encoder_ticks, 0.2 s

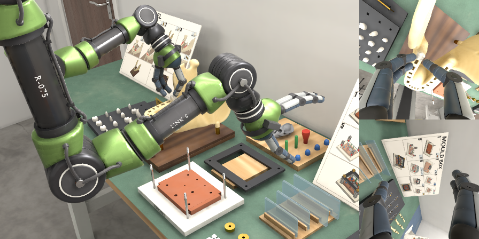R joints 12 -2 115 -3 -91 -5, 586 -335 261, 86 -18 -48, 49 -1 87, 126, tips 0 -75 146, 12 74 147, -12 74 147. L joints 5 15 87 37 -87 112, 585 201 166, 0 0 -100, 42 -91 -1, 16, tips 0 16 145, 12 -14 145, -12 -19 147. Torso joints 827. Base. Camera -93 -938 809, 45 74 -49, 82 -57 -10
2186,2024,3356,2012,1008,1995,126,0,-75,146,12,74,147,-12,74,147,2108,2217,3040,2471,1056,3327,16,0,16,145,12,-14,145,-12,-19,147,827,0,0,2048

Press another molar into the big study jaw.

2186,2024,3356,2012,1008,1996,126,0,-75,146,12,74,147,-12,74,147,2143,2203,3086,2480,1006,3315,19,0,18,145,12,-17,146,-12,-19,147,827,0,0,2048
